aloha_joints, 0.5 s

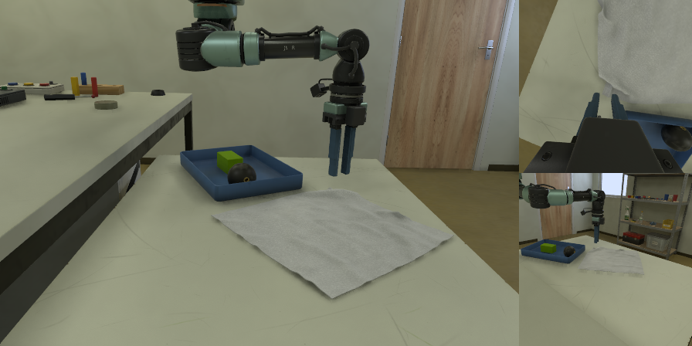R joints 7 84 -87 92 84 -93 56, 418 286 774, 0 0 -100, 48 -87 0, 22. Torso joints 412. Camera 1189 103 1019, -95 2 -32, 1 100 2
[0.130, 1.468, -1.518, 1.614, 1.469, -1.632, 0.972, 0.28, 0.412]

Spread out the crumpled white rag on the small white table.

[0.162, 1.395, -1.562, 1.641, 1.399, -1.588, 1.158, 0.27, 0.412]
